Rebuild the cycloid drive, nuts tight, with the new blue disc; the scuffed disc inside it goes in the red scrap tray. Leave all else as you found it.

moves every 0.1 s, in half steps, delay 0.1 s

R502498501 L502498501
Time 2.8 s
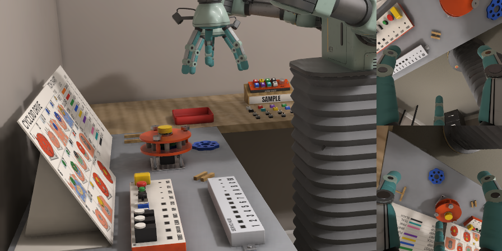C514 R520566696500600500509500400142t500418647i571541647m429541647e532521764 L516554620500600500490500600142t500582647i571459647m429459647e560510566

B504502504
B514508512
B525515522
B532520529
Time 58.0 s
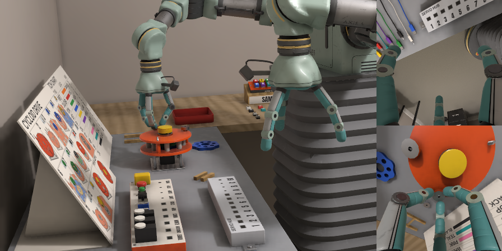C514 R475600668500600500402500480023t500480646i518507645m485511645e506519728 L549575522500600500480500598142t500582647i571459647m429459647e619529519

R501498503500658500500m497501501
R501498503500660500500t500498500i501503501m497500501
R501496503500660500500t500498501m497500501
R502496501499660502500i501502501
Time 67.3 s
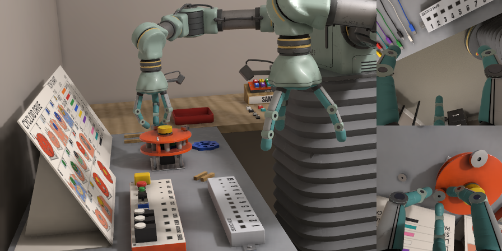C514 R474600668500600500492500400031t500476646i521512646m480512646e505534732 L549575522500600500480500598142t500582647i571459647m429459647e619529519

R503500504t500505500i496498500m503498500
hold
R503502504i496498500
R502504501500498500500t500504500i496497500m503498500
R502504501500484500500t500501500i499499500m500500501
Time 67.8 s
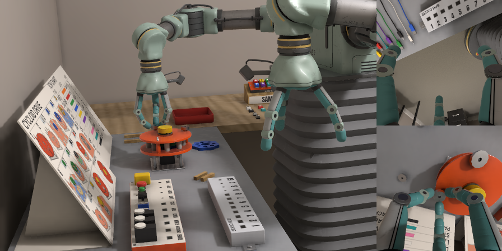C514 R475601668500600500492500400023t500481646i517510647m483510646e505535732 L549575522500600500480500598142t500582647i571459647m429459647e619529519

R502504501500462500500t500506498i492495496m507496497
R501502503500422500500t500512494i485492491m515492492
R501500503500386500500t500516492i481489488m519489488
R501498503500362500500i483489489m518490489
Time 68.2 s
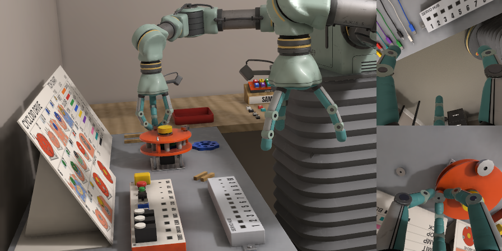C514 R475602668500600500518500402019t500483646i514510645m485509646e505534732 L549575522500600500480500598142t500582647i571459647m429459647e619529519

R501498503500350500500t500514493i484488490m517490490
R501498503498346499500
R501498503498344499500
R502498501498344499500
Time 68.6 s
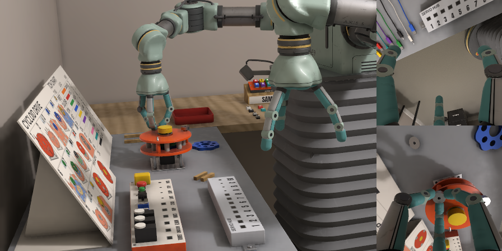C514 R475602668501600500584500446018t500483646i514510645m485509645e505531731 L549575522500600500480500598142t500582647i571459647m429459647e619529519

R502498501499344502500
R502498501499344502500
R502498501500344500500
R502498501500344500500i485487490
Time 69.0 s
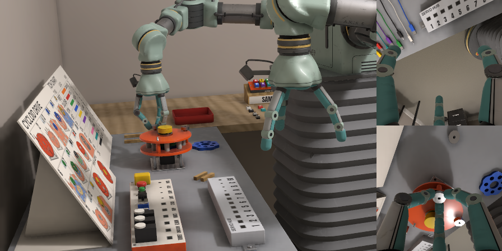C514 R475602668500600500596500528018t500483646i514510645m485509645e505527730 L549575522500600500480500598142t500582647i571459647m429459647e619529519

R502498501500344500500
R503498504500344500500
R501498503500344500500
R503498504500344500500
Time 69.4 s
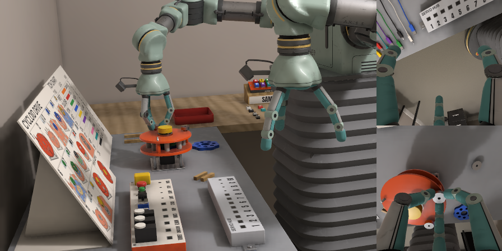C514 R475602668500600500541500591018t500483646i514509645m485509645e505524729 L549575522500600500480500598142t500582647i571459647m429459647e619529519

R502498501500344500500
R504498502500344500500
R502498501500344500500
R503498504500344500500
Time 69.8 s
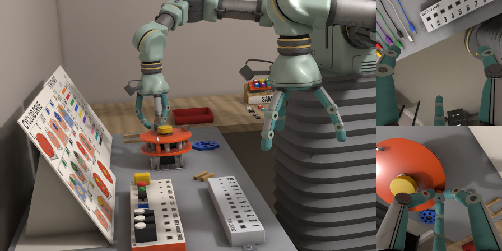C514 R475602668499600500458500591018t500483646i514509645m485509645e505522729 L549575522500600500480500598142t500582647i571459647m429459647e619529519

R503498504500344500500
R501498503500344500500
R501498503500344500500i485487491m516489490
R501498503500344500500
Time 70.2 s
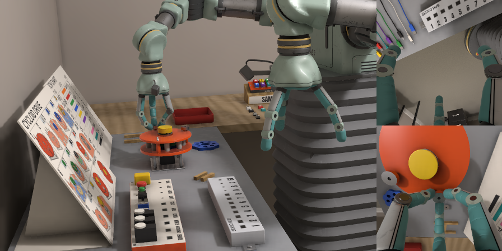C514 R475602668500600500404500527018t500483646i514509645m485509645e506520728 L549575522500600500480500598142t500582647i571459647m429459647e619529519

R503498504500352500500
R503498504500392500500
R503498504500438500500
hold
